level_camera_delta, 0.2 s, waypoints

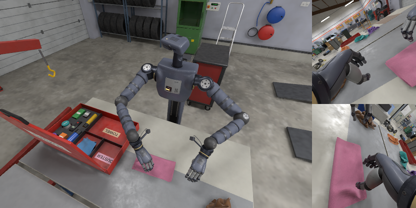R -51 913 445, 0 100 2, 67 2 -75, 66, tips 15 6 124, 21 88 126, 3 88 126, -13 88 121, -27 89 109. L 201 887 363, -33 92 -19, 45 33 83, 35, tips 15 -22 124, 21 -72 125, 4 -72 125, -13 -72 122, -28 -75 110. Base. Camera 982, 1 67 74, 100 -1 0

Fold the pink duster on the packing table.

R515504502499482499504t500498500i500502500m501502500r500502500l500503499 L520502507493502504499t500500500i500500500m500500500r500500500l500501500 B500500500
